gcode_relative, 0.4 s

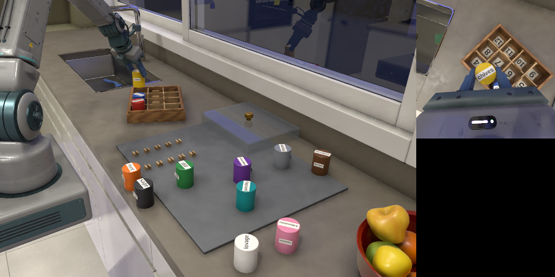R 550 431 138, 45 21 -87, 41 -91 -1, 45. Base. Camera 12 -847 563, 49 74 -46, 83 -56 0

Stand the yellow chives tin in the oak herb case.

G91 G1 X0.0 Y0.5 Z-33.2 A-0.3 B-0.4 C0.0 S35.5
